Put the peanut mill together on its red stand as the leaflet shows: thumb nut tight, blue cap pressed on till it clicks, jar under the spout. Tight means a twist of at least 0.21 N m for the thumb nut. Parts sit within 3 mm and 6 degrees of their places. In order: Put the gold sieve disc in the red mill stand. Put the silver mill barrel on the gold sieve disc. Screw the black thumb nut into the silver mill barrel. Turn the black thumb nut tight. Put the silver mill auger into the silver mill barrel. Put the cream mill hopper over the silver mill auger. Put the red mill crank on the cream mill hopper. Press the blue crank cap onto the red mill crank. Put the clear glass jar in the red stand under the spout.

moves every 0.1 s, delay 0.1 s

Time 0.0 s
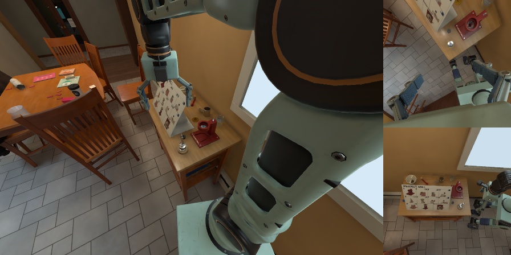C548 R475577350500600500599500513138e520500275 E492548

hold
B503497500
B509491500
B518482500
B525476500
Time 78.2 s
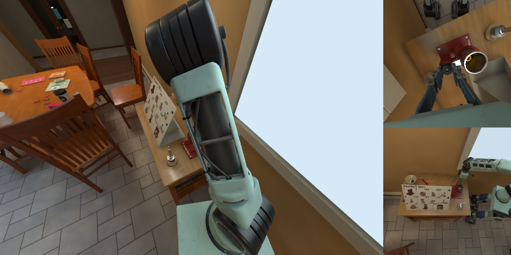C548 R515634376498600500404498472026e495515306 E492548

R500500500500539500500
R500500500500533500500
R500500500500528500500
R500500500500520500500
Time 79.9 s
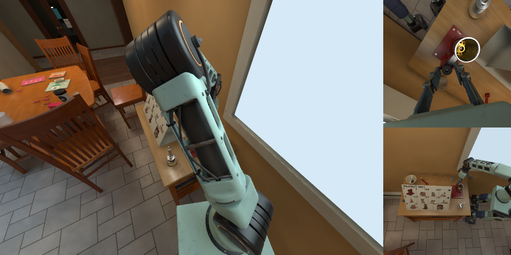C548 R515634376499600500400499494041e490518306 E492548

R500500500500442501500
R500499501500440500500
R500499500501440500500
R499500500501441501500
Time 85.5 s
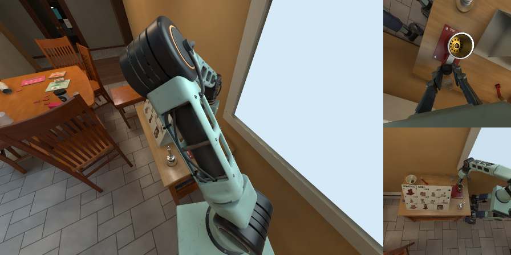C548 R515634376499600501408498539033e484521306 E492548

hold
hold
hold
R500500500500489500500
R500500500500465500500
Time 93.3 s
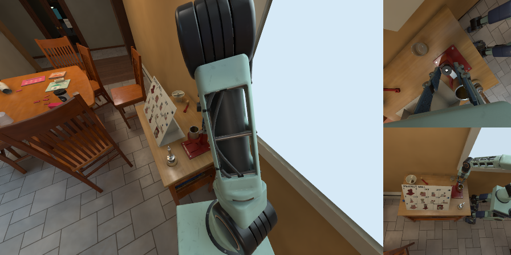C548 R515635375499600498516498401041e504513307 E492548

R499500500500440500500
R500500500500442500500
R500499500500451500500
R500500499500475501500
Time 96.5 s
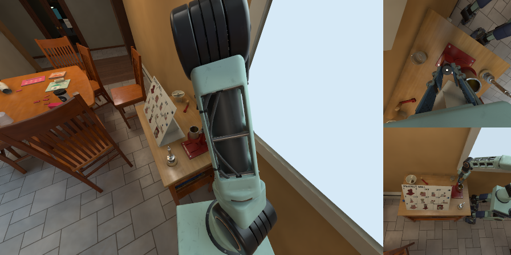C548 R515634376498600499466499406026e502513307 E492548

R500500500499540500500
R500500500499540500500
R500500500499533500500
R500500500499517500500
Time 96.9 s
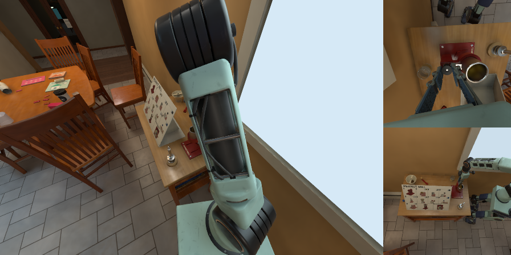C548 R515635376498600500416499446026e497515306 E492548

R500500500500493500500
hold
hold
hold
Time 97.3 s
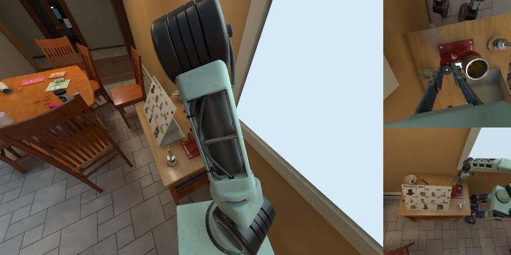C548 R515635376498600500417499445026e497515306 E492548

hold
R500500500500500500516
hold
hold
hold
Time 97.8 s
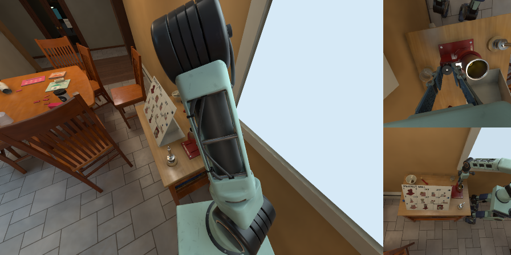C548 R515635376498600500417499445037e497515306 E492548

hold
hold
hold
R500500500500491500500
R500500500500470500500
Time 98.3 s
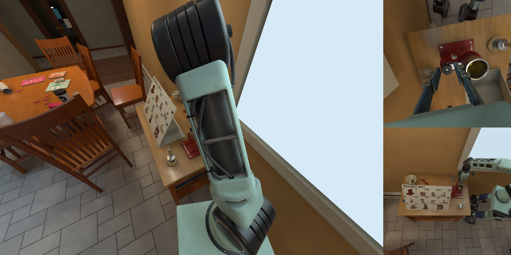C548 R515635376498600500417499444042e497515306 E492548

R500500500500452500500
R500500499500446501500
R501500499500445501500
R501499500500454500500
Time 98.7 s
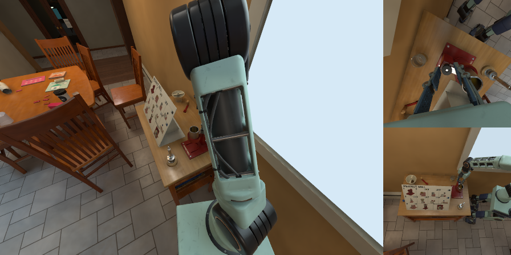C548 R515635376498600499474498404042e503513307 E492548

R500499501500475500500
R499500501500492500500
hold
hold
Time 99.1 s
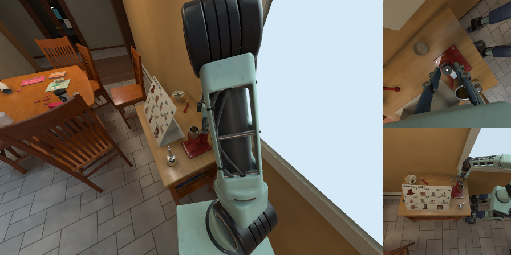C548 R515635376499600498507499400042e506512307 E492548

hold
R500500500500501500460
R500500499500500500460
R500500499500500500460
R500500500
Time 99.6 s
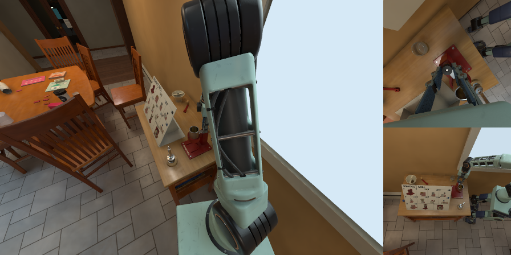C548 R515635376499600499506499400027e506512307 E492548

hold
hold
hold
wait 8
R500500500500502500500
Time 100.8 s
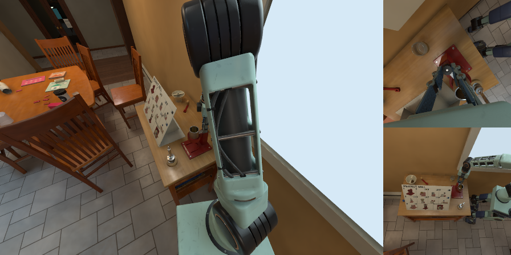C548 R515635376498600499506499400025e506512307 E492548

R500500500500505500500
R500500500500509500500
R500500500500511500500
R500500500500511500500
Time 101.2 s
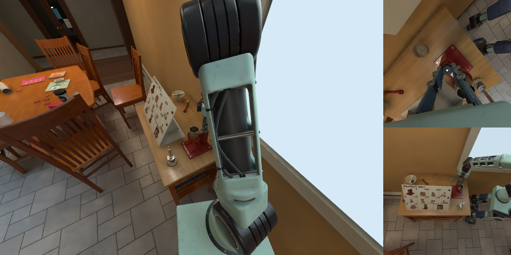C548 R515635376498600499497499400025e505512307 E492548

R500500500500500500500
hold
hold
hold
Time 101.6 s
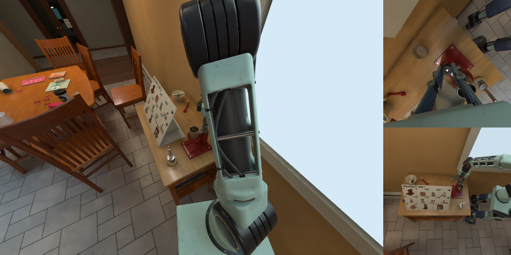C548 R515635376498600499494499400025e505512307 E492548

hold
R500500500500499500516
hold
hold
R500500500500499500500
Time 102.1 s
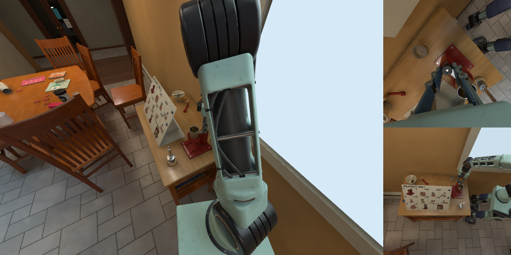C548 R515635376498600499495499400039e505512307 E492548

hold
hold
R500495500
R500489500
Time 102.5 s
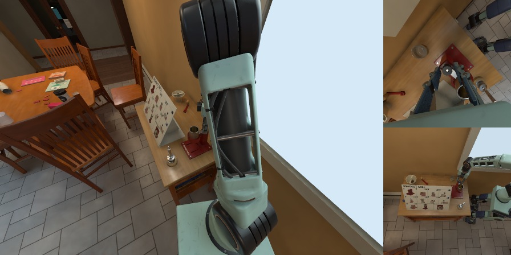C548 R515634376498600499496499400041e505512307 E492548

R500481500
R500475500
R497472498500498500500
R492472494500495500500
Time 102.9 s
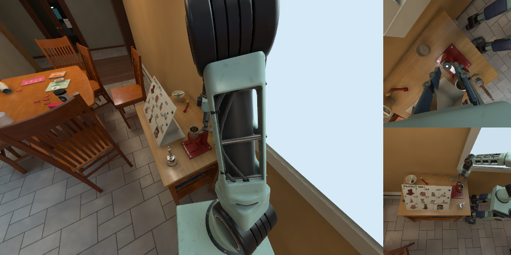C548 R515625376498600500496499400041e507510303 E492548

R484482490500490500500
R478493486499486500500
R475499483499483499500
R474499482500483500497
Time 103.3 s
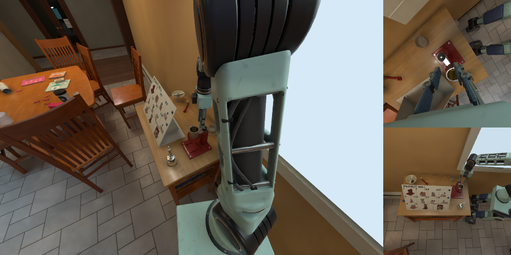C548 R508619371499600499513499401041e509506295 E492548

R474499482500483500500
R475500483500483500496
R474500483500483500500
R474499483500483500500
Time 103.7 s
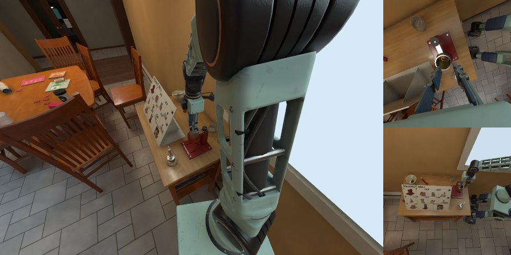C548 R497619363499600499538500408036e510504289 E492548

R474498483500482500500
R475499483500483500500
R475499483499483500500
R474499483499483500500
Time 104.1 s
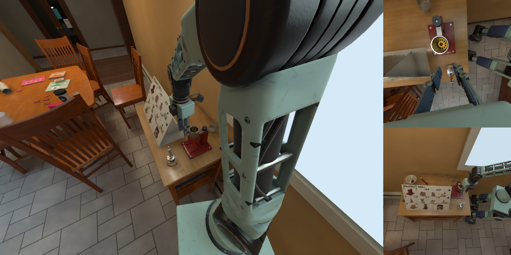C548 R485618355500600500561500421036e511503285 E492548

R473500483500483501500
R474502483500484501500
R475507483500486500500
R476514483500488500500
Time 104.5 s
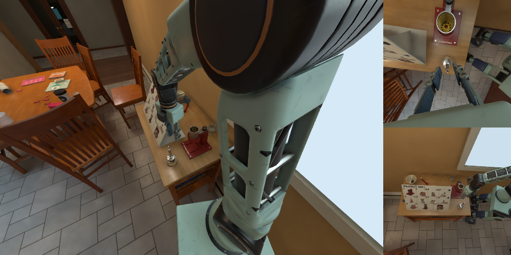C548 R474619348500600500579500438036e510503283 E492548

R483519487500493500500
R491520493500497500500
R497517498
R500511500
